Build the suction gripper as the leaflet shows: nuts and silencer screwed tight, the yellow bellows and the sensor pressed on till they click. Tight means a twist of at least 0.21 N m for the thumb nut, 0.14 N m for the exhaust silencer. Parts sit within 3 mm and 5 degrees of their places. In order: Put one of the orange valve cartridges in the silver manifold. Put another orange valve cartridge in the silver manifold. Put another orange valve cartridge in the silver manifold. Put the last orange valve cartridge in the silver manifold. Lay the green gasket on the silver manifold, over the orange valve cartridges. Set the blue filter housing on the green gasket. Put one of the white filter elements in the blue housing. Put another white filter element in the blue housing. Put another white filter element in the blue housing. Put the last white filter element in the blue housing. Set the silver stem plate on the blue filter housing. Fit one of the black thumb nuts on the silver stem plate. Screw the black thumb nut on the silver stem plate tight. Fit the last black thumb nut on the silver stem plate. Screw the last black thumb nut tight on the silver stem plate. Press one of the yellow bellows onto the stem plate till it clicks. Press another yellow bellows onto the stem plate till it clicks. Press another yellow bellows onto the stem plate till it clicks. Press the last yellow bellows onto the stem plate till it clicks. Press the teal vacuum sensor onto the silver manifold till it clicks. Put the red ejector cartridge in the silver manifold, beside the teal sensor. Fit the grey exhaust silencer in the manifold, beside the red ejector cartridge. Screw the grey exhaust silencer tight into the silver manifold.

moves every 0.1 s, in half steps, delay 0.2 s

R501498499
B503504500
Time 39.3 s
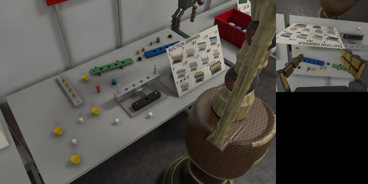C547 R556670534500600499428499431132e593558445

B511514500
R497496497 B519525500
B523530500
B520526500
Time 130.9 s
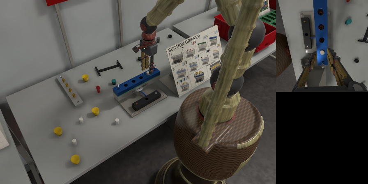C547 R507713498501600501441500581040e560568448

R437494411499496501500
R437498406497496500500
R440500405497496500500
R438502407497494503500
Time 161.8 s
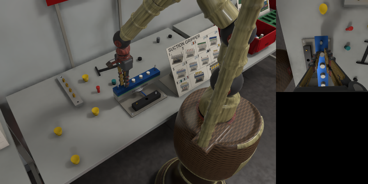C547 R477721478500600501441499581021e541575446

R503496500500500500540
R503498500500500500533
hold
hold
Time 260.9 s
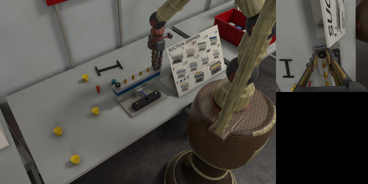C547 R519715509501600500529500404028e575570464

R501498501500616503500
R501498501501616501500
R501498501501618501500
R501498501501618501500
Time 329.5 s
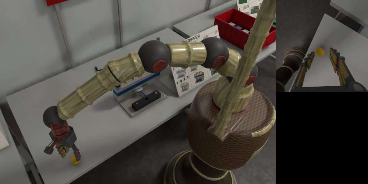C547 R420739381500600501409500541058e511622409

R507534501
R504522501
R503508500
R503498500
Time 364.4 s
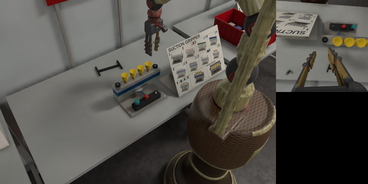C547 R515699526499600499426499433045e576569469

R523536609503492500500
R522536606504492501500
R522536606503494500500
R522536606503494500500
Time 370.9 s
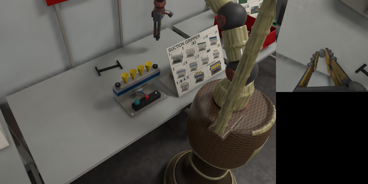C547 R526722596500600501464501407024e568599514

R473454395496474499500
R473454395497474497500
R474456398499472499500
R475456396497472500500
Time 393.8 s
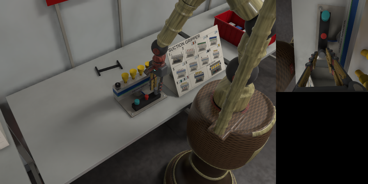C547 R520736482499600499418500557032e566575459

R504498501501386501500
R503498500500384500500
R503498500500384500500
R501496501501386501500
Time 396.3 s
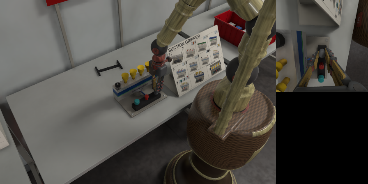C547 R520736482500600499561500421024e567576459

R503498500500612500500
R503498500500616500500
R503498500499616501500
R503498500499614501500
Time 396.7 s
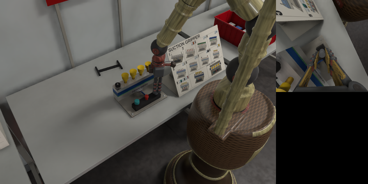C547 R520736482500600499490499400024e566576459

R503498500500614500500
R503498500499614499500
R503498500499616501500
R503498500499616501500
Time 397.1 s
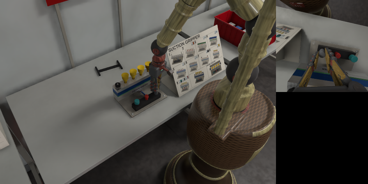C547 R520736482500600499421500439024e566575459

R503498500500614500500
R501498499499614501500
R501498499499614501500
R501498499499614501500
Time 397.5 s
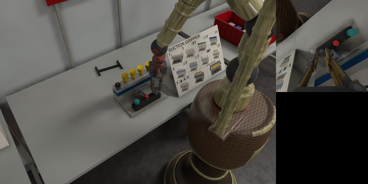C547 R520736482500600499401500516024e566575459

R501498499500614500500
R501498499500616500500
R501498499499616501500
R501498499499614501500
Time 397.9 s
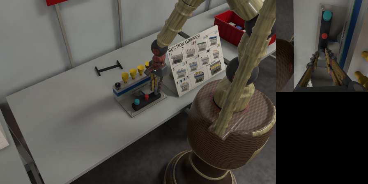C547 R520736482500600500444500583024e566575459

R501498499497614500500
R501498499499594499500
R501498499500552500500
hold
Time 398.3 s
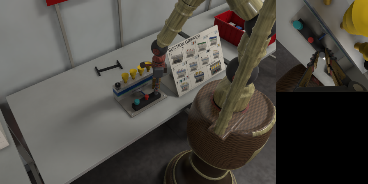C547 R520736482500600499518501598024e566575459

R501498499499502501500
hold
hold
hold
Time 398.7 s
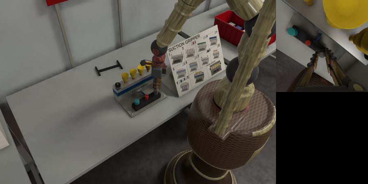C547 R520736482500600500525500597024e566575459

R503496500500500500500
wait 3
R503498500500500500510
R503498500500500500508
hold
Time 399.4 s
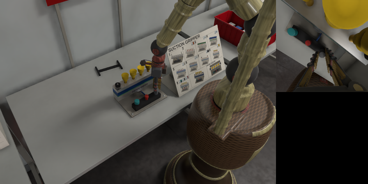C547 R520736482500600500525500597024e566575459

hold
R503496500
hold
R503496500499486501500
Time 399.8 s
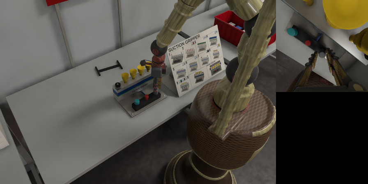C547 R520736482500600500525500597034e566575459

R503498500499450501500
R503498500501416501500
R501498499501398501500
R503496500500392500500
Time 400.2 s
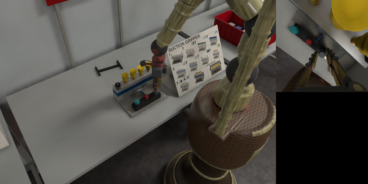C547 R520736482500600499503501600032e566575460

R503496500500388500500
R504496501501388501500
R504498501501388501500
R504496501500390500500
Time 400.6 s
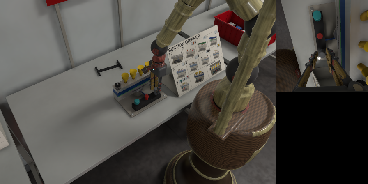C547 R520736482500600499432500573032e566575459

R503496500500390500500
R501496501500388500500
R503498500500388500500
R501498501501388501500
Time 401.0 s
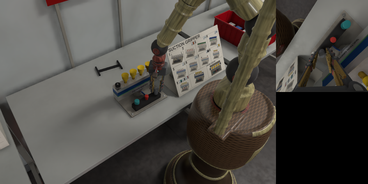C547 R520736482499600499400499503032e566575459

R503498500501388501500
R503496500501388501500
R503496500500390500500
R501498501500390500500
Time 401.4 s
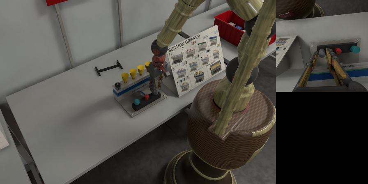C547 R520736482499600499428499430032e566575459

R501498501500388500500
R503498500501396501500
R503496500501432501500
hold
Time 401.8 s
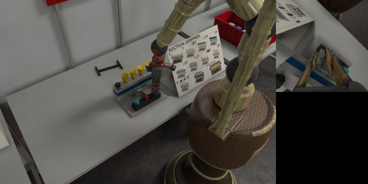C547 R520736482500600499499499400032e566576460

hold
hold
R503498500500500500484
hold
hold
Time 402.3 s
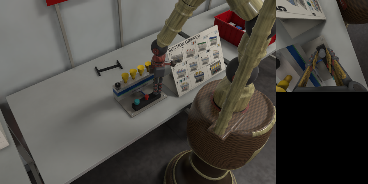C547 R520736482499600499519499402032e566576459

hold
hold
hold
hold
hold
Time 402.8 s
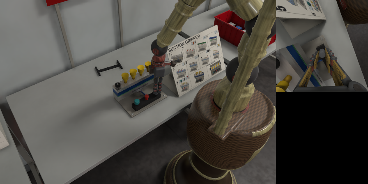C547 R520736482499600499519499402025e566576459

R503496500500524500500
R503496500500568500490
R503496500500600500500
R503496500500612500500
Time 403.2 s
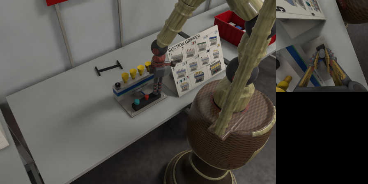C547 R520736482500600499507499400024e566576459

R503496500497614500500
R503496500497614500500
R503496500499614501500
R503496500499614501500
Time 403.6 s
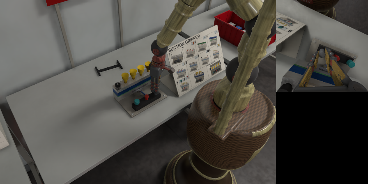C547 R520736482500600499434499425024e566576459

R503496500499614501500
R501496499499614501500
R501496499499614501500
R501496499499616501500
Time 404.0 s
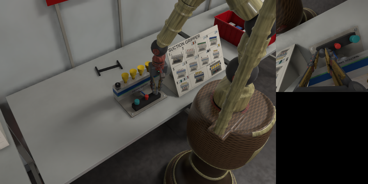C547 R520736482500600500400500496024e566575459

R501496499499600501500
R501496499499574501500
R501496499499554501500
R501496499499548501500
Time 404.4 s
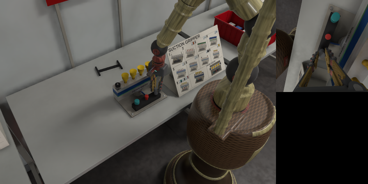C547 R520736482500600500423500564024e566575459

R501496499499548501500
R501496499500548500500
R503496500500538500500
R503496500500520500500
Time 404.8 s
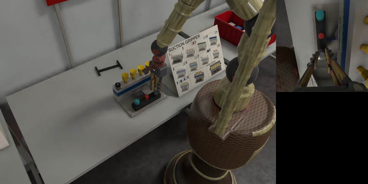C547 R520736482499600499449500586024e566575459

hold
hold
R503496500499502501521
hold
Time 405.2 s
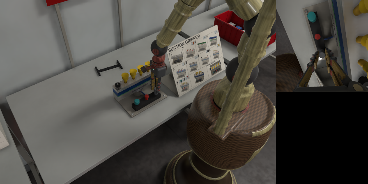C547 R520736482500600499460500592024e566575460

R503496500500502500500
hold
hold
hold
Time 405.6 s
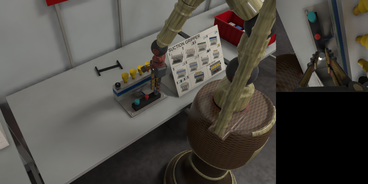C547 R520736482500600499460500592024e566575460

hold
hold
hold
R503496500
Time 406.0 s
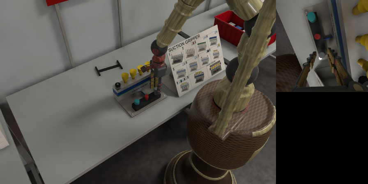C547 R520736482500600499461501592045e566575460

R503490500
R504472498
R504452498
R507426495
R511406491
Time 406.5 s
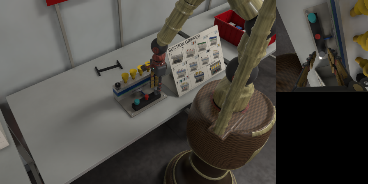C547 R520731482499600499461500592045e569573458

R513396485
R517394481
R517394478501498499500
R517398478
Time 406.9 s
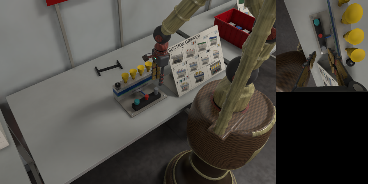C547 R522712479499600500461500592045e586564449

R516412479
R513428485
R509448490
R507466493
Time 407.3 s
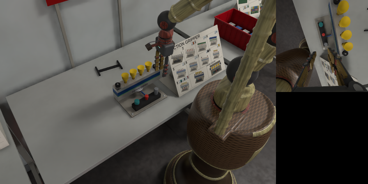C547 R525694475499600501460499592045e601560441

R507482495
hold
R504496498
hold
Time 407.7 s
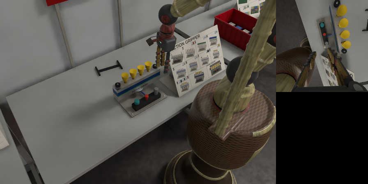C547 R526689474499600500460500592045e604559439

hold
hold
hold
hold
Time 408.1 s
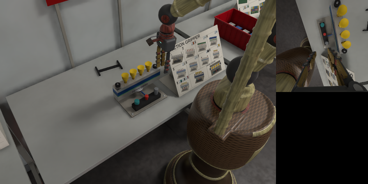C547 R526689474500600500460500592045e604559439

hold
hold
hold
hold
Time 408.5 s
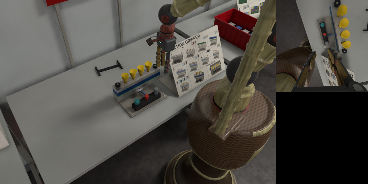C547 R526689474500600500460500592045e604559439

done
